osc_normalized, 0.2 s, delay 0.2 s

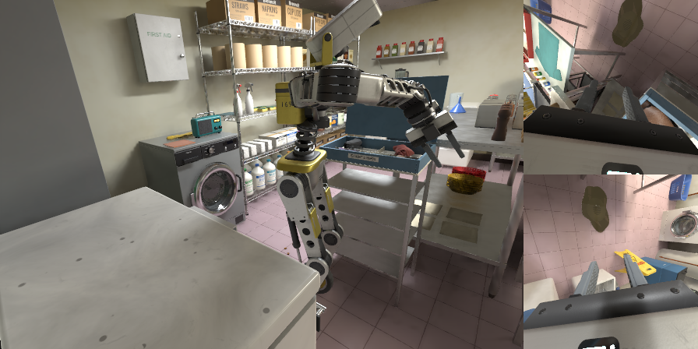R 470 -220 1026, 57 0 -82, 82 -1 57, 46. L 472 210 1013, 57 0 -82, -82 0 -57, 46. Base. Camera 348 -1072 1266, -46 82 -34, 88 47 -6

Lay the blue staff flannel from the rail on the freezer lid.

[0.000, 0.000, 0.000, 0.000, 0.000, 0.000, 0.17, 0.000, 0.000, 0.000, 0.000, 0.000, 0.000, 0.17, 0.043, -0.006, -0.133]
